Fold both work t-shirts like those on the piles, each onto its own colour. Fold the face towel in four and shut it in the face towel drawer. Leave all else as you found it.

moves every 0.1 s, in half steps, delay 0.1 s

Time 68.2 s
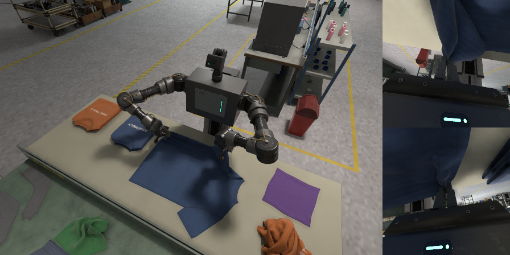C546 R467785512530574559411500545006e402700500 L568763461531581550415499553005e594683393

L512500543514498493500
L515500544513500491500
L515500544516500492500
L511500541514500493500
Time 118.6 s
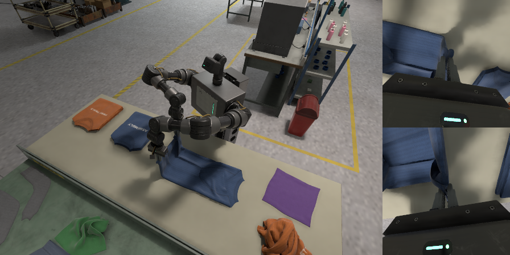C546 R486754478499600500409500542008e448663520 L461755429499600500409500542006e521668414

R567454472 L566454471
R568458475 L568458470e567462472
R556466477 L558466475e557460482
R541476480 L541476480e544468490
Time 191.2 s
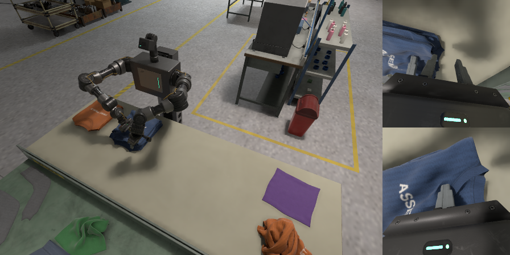C546 R402784502551582474454500411000e321700553 L410767466470594516454500411045e487682480

R494488505 L502496504499502498500
R485474510 L507492505497504495500
R471456519501500502500e478452522 L513486509494508492500
R460444527503500505500e474442529 L520480513491510491500
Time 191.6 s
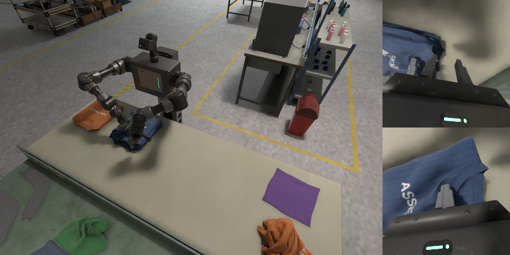C546 R400781503551582474454500411000e318696555 L411766467472595515452500412045e486680481

R451442536504500507500e470442535 L526478516488514490500
R445448538506502508514e467446541 L530480516488518490500
R441454538509504509507e471446541 L535482516491520491500
R441458538512508510509e476448541 L537482515491524491504
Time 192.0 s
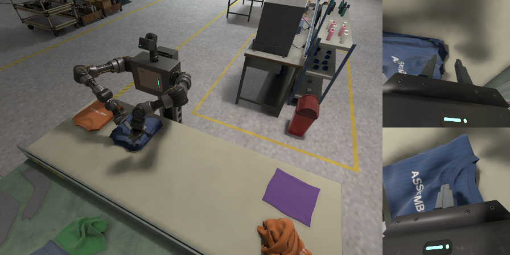C546 R390769510547585476453501412006e312685564 L416762470480597510443497418045e487673483

R442462540514512511500e479450539 L541482515491524491500
R439462544517516512512e486450538 L546482520491526491500
R436464546518520513500 L548482521491528491500
R435468548520524517507 L551486521491530491500
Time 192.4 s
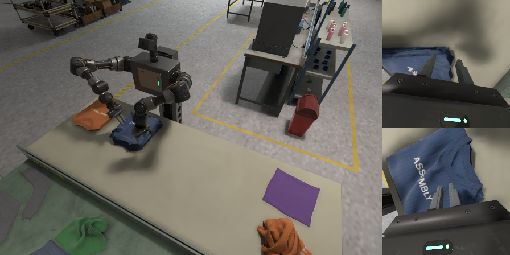C546 R378761518538590481445505416016e308675572 L425758473487599507430495429049e492667485

R438474546520526517500 L553488521492530493500
R441478543520528517508 L552490519495530494500
R442480540520530517500 L554490518495530494500
R443482538518530518507 L549490518496528493500
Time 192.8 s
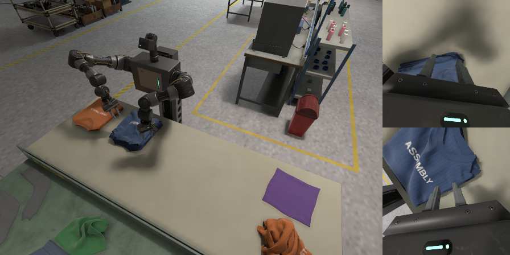C546 R364755529523596488428509431031e307667578 L437756477493600503415496448049e498663487

R444488539518530518500e509464518 L547488517495528494500
R445490543516530519508 L548490516496528493504
R448492544514530520500 L550492515496528493500
R452492542513528521504 L548496516497526495500
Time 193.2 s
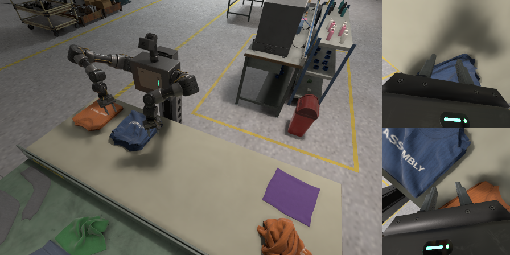C546 R354753537509599495414506449046e308660582 L446754481498600501406499466053e504660490

R461494533511524517500 L538496514498522496497
R473496522508518512500 L528498511499516498500
R486498512 L513498504499510498500
hold
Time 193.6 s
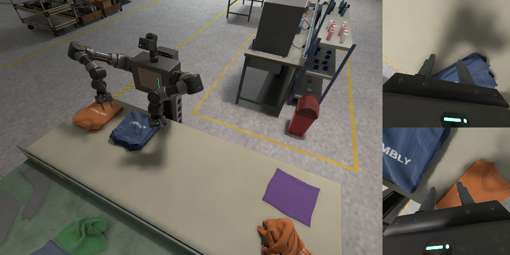C546 R348752542501600500408501460050e309658584 L452753483500600500403500477050e509659491

L500500500
hold
R500500500
hold
hold
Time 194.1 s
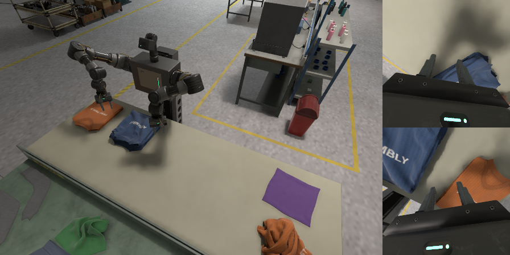C546 R348752542500600500408501460050e309658584 L453753483500600500402500478050e509659491

R498500501500502500500
hold
R500500500
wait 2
L501498502
L499498503
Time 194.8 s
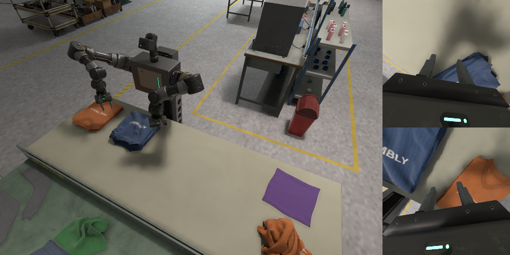C546 R347752542500600500408501461050e309658584 L453753483500600500402500478050e509659491

hold
hold
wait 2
B500500503
B500500510
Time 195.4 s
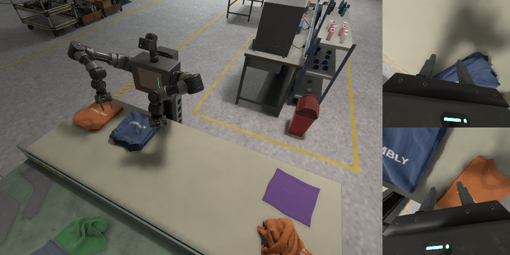C546 R348752542501600500408501461050e309658583 L453753483500600500403500478050e509659491

B500500517
B500500524
L504500500 B500500530
R502500499 B500500537
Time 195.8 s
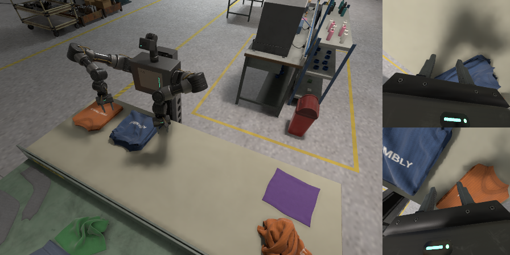C546 R354752534501600500411501454050e311658575 L464753484500600500405500470050e518659496

R502500499 B500500543
B500500549
B500500555
B500500560
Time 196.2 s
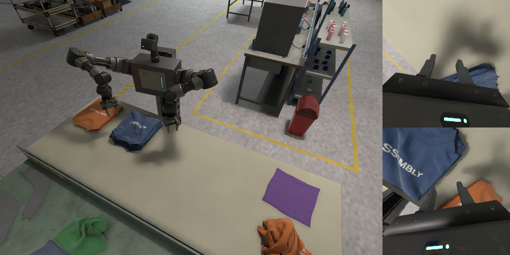C546 R367752522501600500419501441050e319658556 L483753489500600500410500456050e534659508

B500500565
R502500500500498500500 B500500569
L502500502 B500500572
B500500577
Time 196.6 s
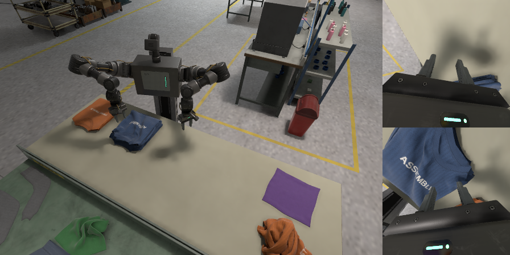C546 R386752510500600500432501427050e334658532 L506753499500600500420500440050e554659529

B499500580
B499500581
B500500584
B500500584
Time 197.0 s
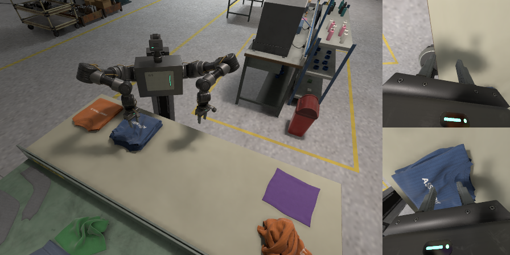C546 R414752500500600501452501412050e357658509 L533753518500600500437500423050e572659559

B500500586
B500500585
B500500584
L499498502 B500500585
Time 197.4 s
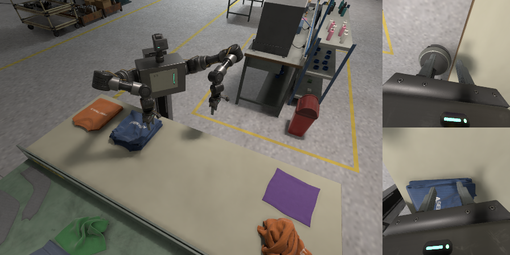C546 R448752496500600501479501402050e388658491 L557753548500600500461500408050e583659595

B500500582
B500500581
L500500500 B500500577
B500500575
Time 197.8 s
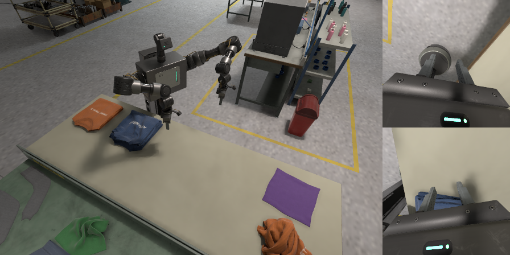C546 R477752501500600501503501400050e420658481 L570753577500600500484500401050e584659629

B499500570
B499500567
B500500562
B500500556
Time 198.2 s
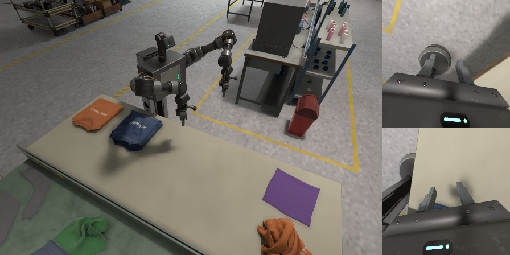C546 R498752511500600501522501403050e447658480 L575753603500600500504500400050e578659658

R499500498 B500500550
B500500545
L499498498 B500500540
L499500498 B500500533
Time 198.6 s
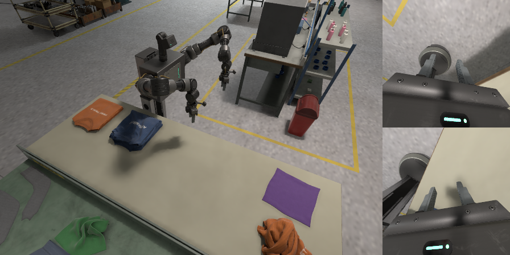C546 R510752518500600501534501406050e466658482 L576753619500600500516500401050e571659676

L499500498 B500500526
R499500498 B500500520
B500500512
R496500497500502500500 L498498496 B500500505
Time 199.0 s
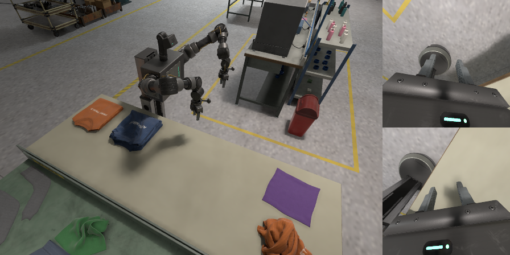C546 R516752522500600500540501408050e475658483 L575753627500600500522500402050e567659684

B503500501
B509500500
B516500499
L506504499 B523500499
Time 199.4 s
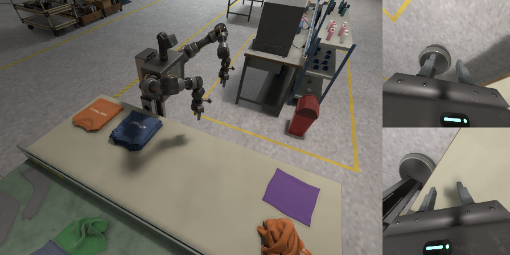C546 R519752521500600500539500408050e478658482 L578752626500600500522500403050e570659682

B530500499
B537500498
B543500498
B549500499
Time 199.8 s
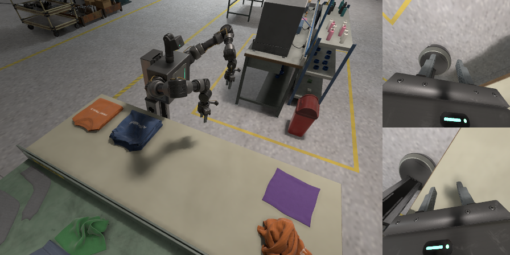C546 R533752514500600500539500408050e491658475 L592753619500600500522500402050e584659675

B554500499
B559500499
B562500499
B566500499
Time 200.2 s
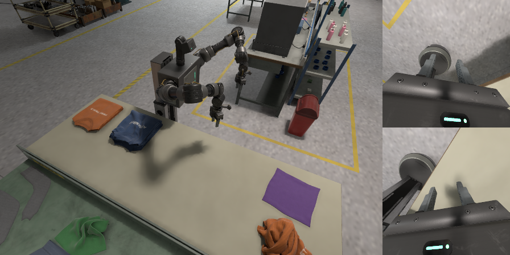C546 R555752502500600500539501408050e513658463 L615753607500600500522500402050e607659664

B570500499
B571500499
B573500499
B573500499
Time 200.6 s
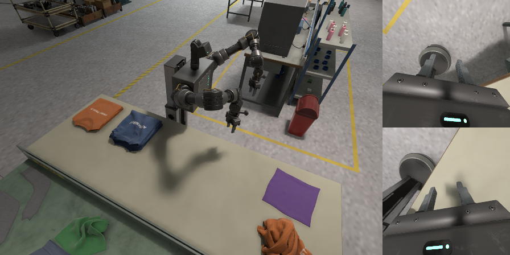C546 R586752486500600500538501408050e541658449 L646753591500600500522500402050e634659649

B572500499
B571500499
B569500499
B567500499
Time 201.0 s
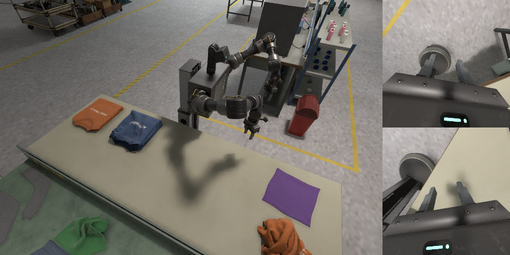C546 R610752473500600500538501408050e568658435 L670753578500600500521500402050e662659635

B563500499
B559500499
B554500499
B549500499
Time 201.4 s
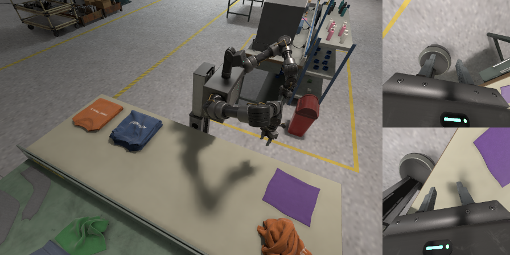C546 R633753461499600501538501407050e590658423 L693753565500600500521500402050e685659622

B544500500
B538500500
B531500500
B525500500
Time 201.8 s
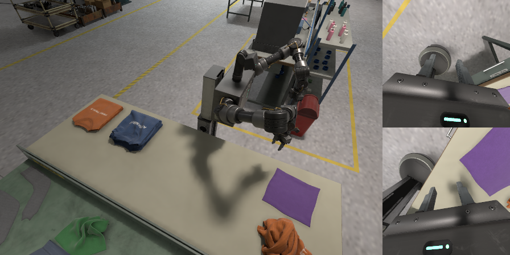C546 R649753453499600501538501407050e605658415 L709753557500600500521500402050e700659614

B517500500
B509500500
B504500499
B502500494
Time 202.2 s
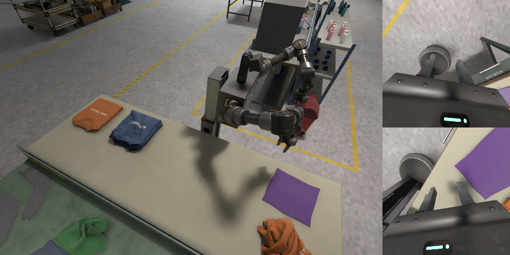C546 R652752451500600501538501407050e609658413 L712753555500600500521500402050e705659612

B502500484
B504500474
L500500496 B506500465
B507500456
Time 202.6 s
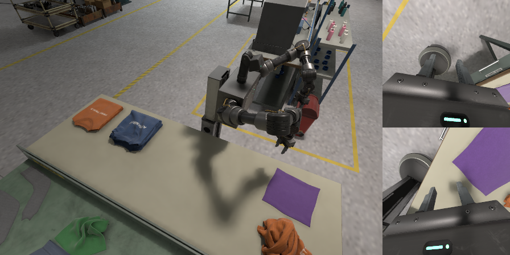C546 R645752444500600500529501404050e601658410 L714753542500600500512500401050e711659602

R498500497 L500500496 B508500447
B510499440
B511499435
B512499430
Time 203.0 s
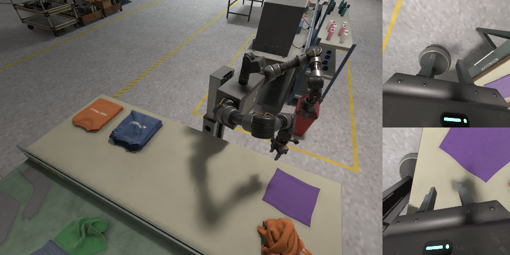C546 R631752433500600500514501401050e580658406 L715753519500600500496500400050e722659576

B513499424
L499498499 B514499420
R497500500 B514499418
B513499419
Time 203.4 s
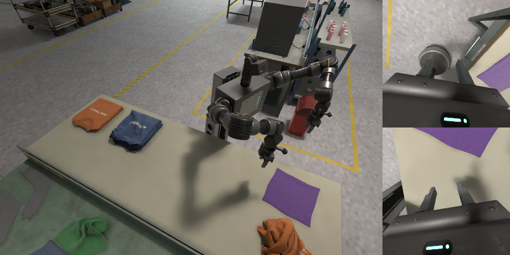C546 R607752420500600501490501400050e552658406 L709753484500600500473500404050e729659538

B513499419
B514499418
B513499422
B512499427
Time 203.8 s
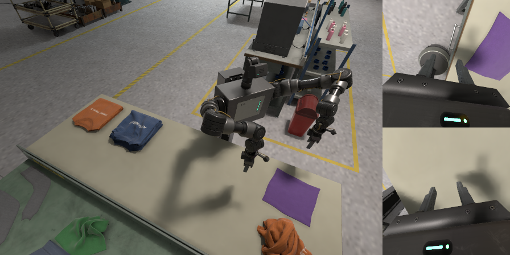C546 R581752414500600501467501406050e524658413 L695753451500600500451500413050e727659499

B512499431
B511499437
L501500502 B509499445
B508499452
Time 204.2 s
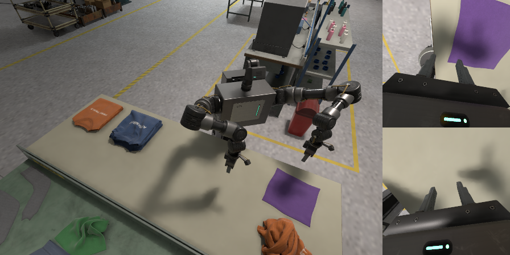C546 R559752413500600501449501414050e503658423 L679753428500600500435500424050e719659469

B507500460
R504498501 B506500468
B504500478
L502500502 B502500488
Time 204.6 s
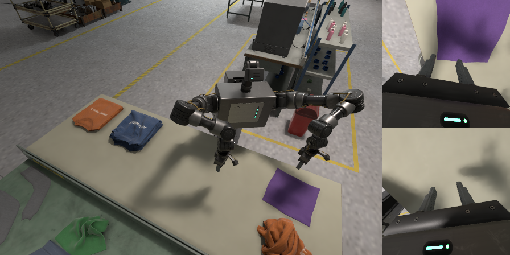C546 R548752414500600501441501419050e494658430 L669753417500600500428500431050e713659454

L504500504
R502500502
hold
hold
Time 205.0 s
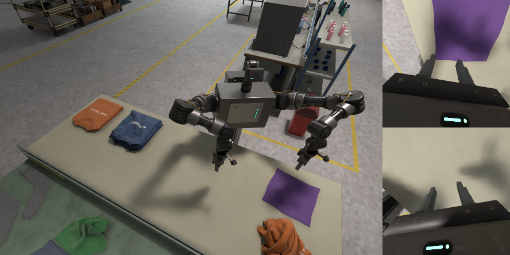C546 R548752414500600500441501420050e493658430 L669753417500600500427500431050e713659453

hold
hold
hold
E501499
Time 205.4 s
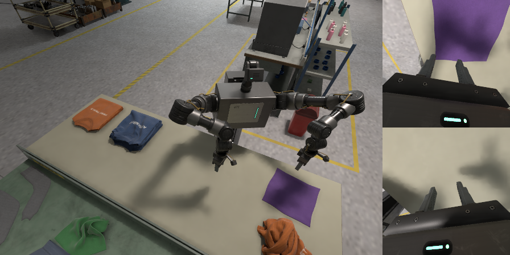C546 R548752414500600501441501420050e493658430 L668753417500600500427500431050e713659453

E511485
E529463
E544445
E544445
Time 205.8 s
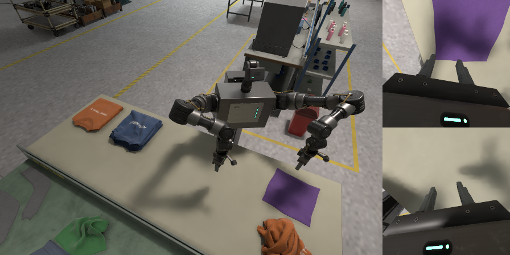C546 R548752414500600501441501420050e493658430 L668753417500600500427500431050e713659453

E530463
hold
hold
hold
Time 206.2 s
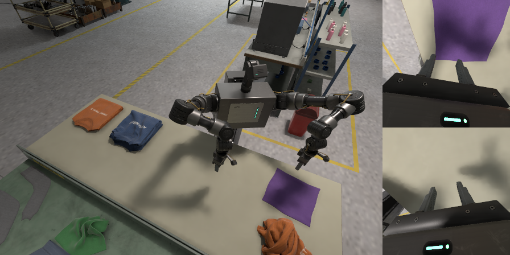C546 R548752414500600501441501420050e493658430 L669753417500600500427500431050e713659453

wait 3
B500500498
B500500490
B500500477
B500500462
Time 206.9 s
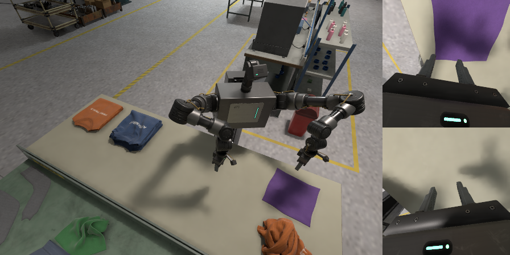C546 R546752415500600501439500421050e491658433 L667753416500600500426500433050e711659449

R496500501 L494498499 B500500448
R494500501 B500500438
R496500501 B500500431
R498500502 B500500428
